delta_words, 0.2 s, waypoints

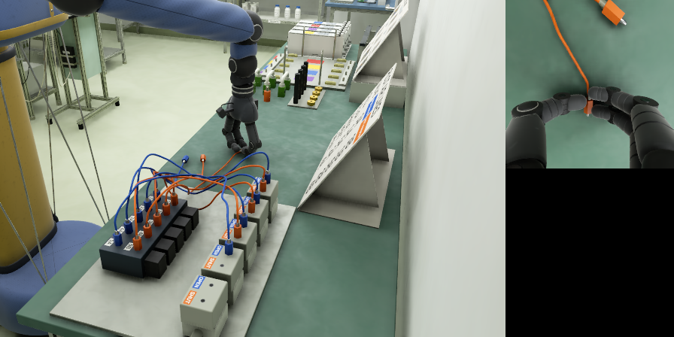R -18 616 1191, 0 100 1, -58 0 81, 4, tips 0 -17 158, 15 7 160, -15 14 159. Camera 622, 1 49 87, 100 -2 0

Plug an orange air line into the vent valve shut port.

R up 4 near 1 close 4t500506497i500495497m500496499
